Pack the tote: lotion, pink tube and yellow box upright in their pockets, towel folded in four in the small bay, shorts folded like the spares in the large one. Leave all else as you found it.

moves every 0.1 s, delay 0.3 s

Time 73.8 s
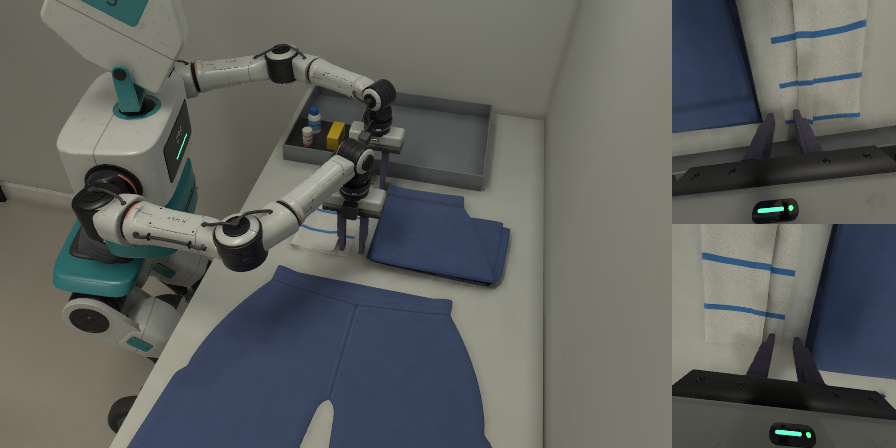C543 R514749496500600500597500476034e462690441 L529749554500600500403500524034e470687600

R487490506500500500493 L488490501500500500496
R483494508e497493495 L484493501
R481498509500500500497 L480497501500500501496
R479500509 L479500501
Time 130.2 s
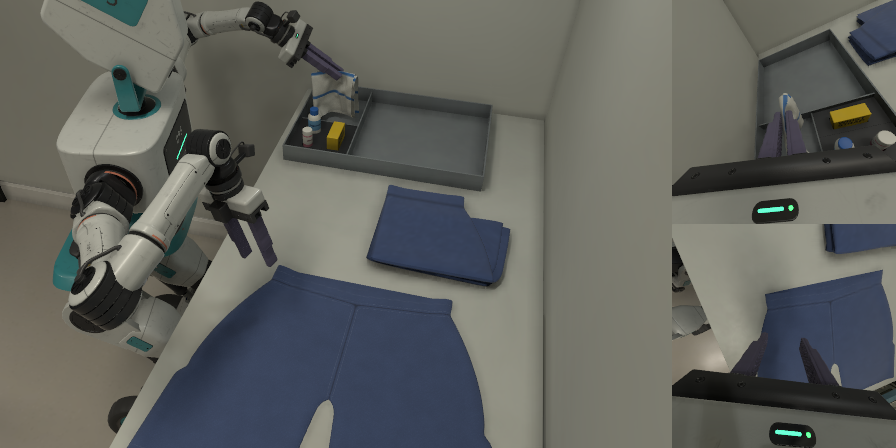C543 R466718458525597493580475445060e417676399 L507712629580560495476524406008e391697667

hold
hold
hold
hold
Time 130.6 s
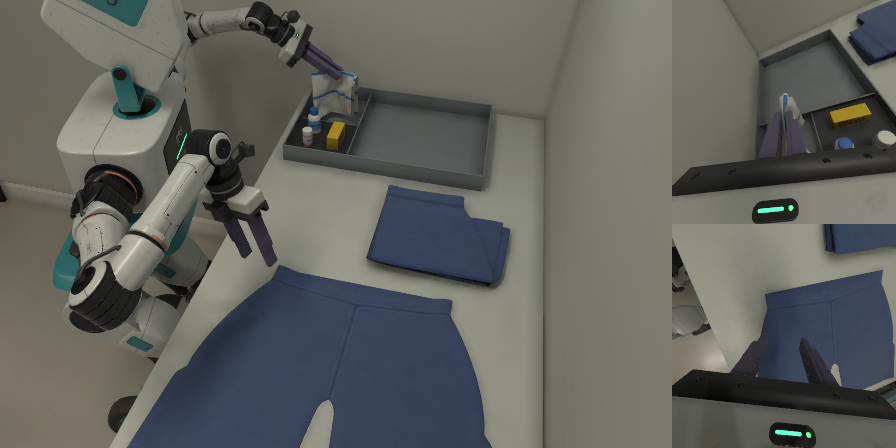C543 R466718458525597493580475445060e417676399 L507712629580560495476524406008e391697667

L499501499502500499500
L499503497503500499500
L499506496504499499500
L499509495505500499500
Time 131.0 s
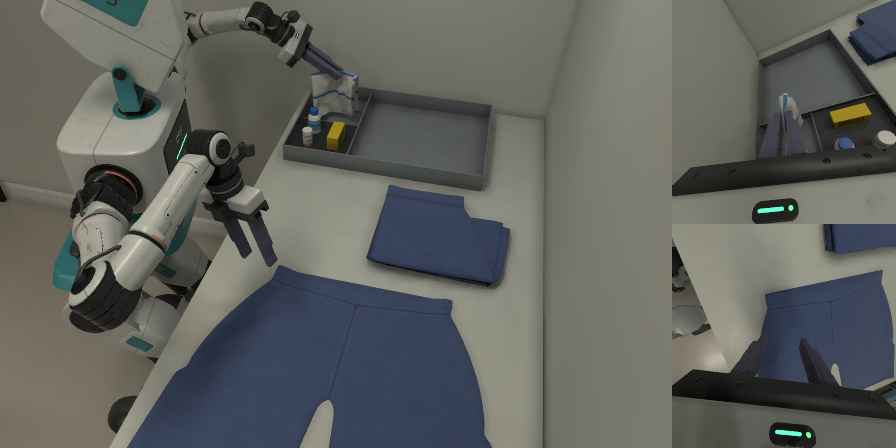C543 R466718458525597493580475445060e417676399 L507712629580560495476524406008e391697667

L500510495505500499500
L500511497504500499500
L500511501503500499500
L501511505
